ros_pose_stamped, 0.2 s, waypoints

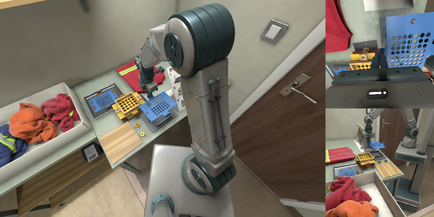R 439 279 142, 0 0 -100, -72 -69 0, 3. Base. Head 6 57. Camera -7 157 703, 54 5 -84, 10 -100 0
pose: {position: {x: 0.4388, y: 0.2792, z: 0.1424}, orientation: {x: 0.920, y: -0.392, z: -0.001, w: 0.001}}
gripper: {position: 0.0033}
base: {forward: 0.0000, left: 0.0000, turn_left: 0.000}
head: {pan: 0.099, tilt: 1.000}

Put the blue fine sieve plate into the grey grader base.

pose: {position: {x: 0.4388, y: 0.2794, z: 0.1368}, orientation: {x: 0.920, y: -0.392, z: -0.002, w: 0.003}}
gripper: {position: 0.0003}
